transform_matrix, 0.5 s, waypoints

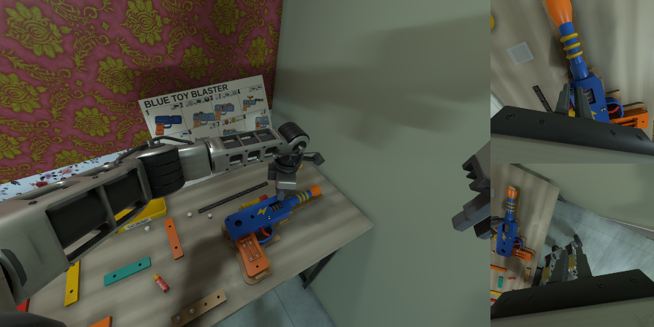R 322 -269 287, 0 0 -100, -26 -97 0, 15. L 494 -11 57, 0 0 -100, -99 -13 0, 11. Base. Head 12 45. Camera 120 17 547, 69 15 -71, 21 -98 0
right matrix: 0.965 -0.261 -0.001 0.322 -0.261 -0.965 -0.001 -0.269 -0.001 0.001 -1.000 0.287; gripper: 0.015
left matrix: 0.126 -0.992 0.001 0.494 -0.992 -0.126 -0.003 -0.011 0.003 -0.001 -1.000 0.057; gripper: 0.011
base: 0.000 0.000 0.000
head: 0.211 0.785

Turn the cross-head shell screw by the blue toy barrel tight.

right matrix: 0.965 -0.261 -0.001 0.322 -0.261 -0.965 -0.001 -0.269 0.000 0.001 -1.000 0.287
left matrix: 0.092 -0.996 0.002 0.495 -0.996 -0.092 -0.002 -0.011 0.003 -0.002 -1.000 0.056; gripper: 0.005
